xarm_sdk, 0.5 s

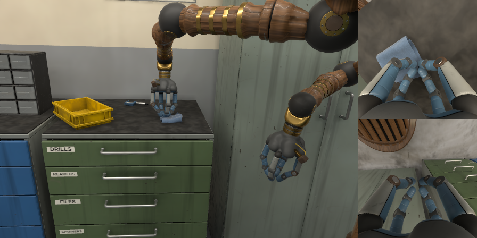R 271 229 867, 13 12 -98, 70 70 18, 20, tips 0 -20 179, 20 0 179, 0 20 179, -19 0 179. L 679 633 972, -23 1 -97, -29 95 8, 11, tips 0 16 177, 15 0 177, 1 -15 177, -15 0 177. Camera -518 647 1344, 95 -7 -31, -6 -100 3
right.set_servo_cartesian([271.0, 229.3, 867.3, 169.8, 0.1, 134.9])
right.set_gripper_position(88)
right.move_thumb(0.0, -20.1, 179.0)
right.move_index(19.6, -0.1, 179.0)
right.move_middle(-0.3, 19.8, 178.9)
right.move_ring(-19.5, 0.3, 179.0)
left.set_servo_cartesian([678.8, 633.5, 971.9, 175.6, -12.5, -161.9])
left.set_gripper_position(50)
left.move_thumb(0.0, 16.0, 177.3)
left.move_index(14.6, -0.2, 176.7)
left.move_middle(0.6, -14.9, 176.7)
left.move_ring(-14.9, 0.5, 176.8)

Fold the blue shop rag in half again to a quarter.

right.set_servo_cartesian([270.9, 229.2, 867.2, 169.8, 0.0, 134.9])
right.set_gripper_position(91)
right.move_index(19.9, -0.1, 179.2)
right.move_middle(-0.3, 20.0, 179.1)
right.move_ring(-19.8, 0.2, 179.2)
left.set_servo_cartesian([678.9, 633.7, 973.0, 173.9, -10.9, -161.5])
left.set_gripper_position(97)
left.move_thumb(0.0, 19.4, 179.1)
left.move_index(19.1, -0.2, 179.1)
left.move_middle(-0.1, -21.9, 180.1)
left.move_ring(-22.9, 0.0, 180.4)
